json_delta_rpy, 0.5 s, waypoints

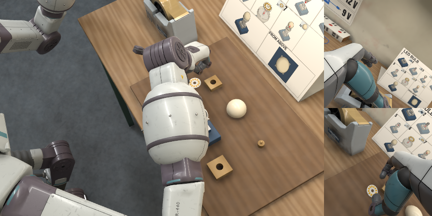R 684 -56 48, 0 0 -100, 88 47 0, 29, tips 25 24 133, 24 93 136, 9 54 93. L 681 257 223, 50 -77 -40, -81 -58 10, 119, tips 21 13 152, 30 -130 154, 6 -130 154. Camera 460 -693 957, 9 53 -84, 92 -37 -14

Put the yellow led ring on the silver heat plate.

{"right": {"position": {"x": 2.0, "y": 0.0, "z": -37.9}, "rotation": {"roll": 0.0, "pitch": -0.1, "yaw": 0.0}, "grip": 0.25, "thumb": {"thumb_x": -0.9, "thumb_y": 0.1, "thumb_z": -0.2}, "index": {"index_x": 0.0, "index_y": 0.1, "index_z": -0.1}, "middle": {"middle_x": 0.0, "middle_y": 0.0, "middle_z": 0.1}}, "left": {"position": {"x": -0.1, "y": -0.1, "z": 0.0}}}
